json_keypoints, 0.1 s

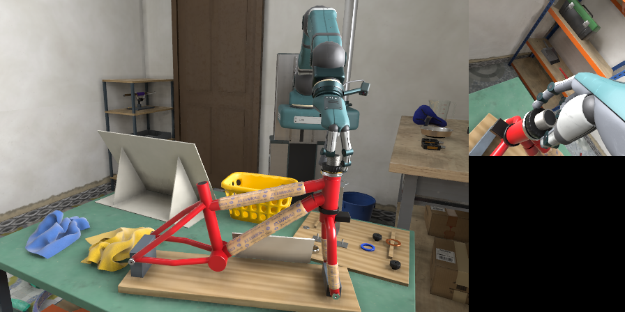R 794 -48 1047, 0 0 -100, 100 -9 0, 13, tips -4 27 125, 34 64 125, 6 45 71. Base. Camera 1470 -212 1234, -97 -6 -26, -6 100 2
{"arm": {"points": [794.5, -47.8, 1167.2, 777.8, -46.2, 1047.3, 810.3, -49.0, 1047.1], "thumb": [-3.9, 26.9, 124.5], "index": [34.0, 64.4, 125.0], "middle": [6.2, 44.5, 70.7]}, "base": [0.0, 0.0, 0.000]}

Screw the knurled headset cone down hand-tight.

{"arm": {"points": [794.9, -48.0, 1167.6, 784.5, -46.8, 1047.7, 804.4, -48.6, 1047.6], "thumb": [8.1, 34.9, 123.5], "index": [27.0, 56.4, 122.0], "middle": [6.2, 44.5, 70.0]}}
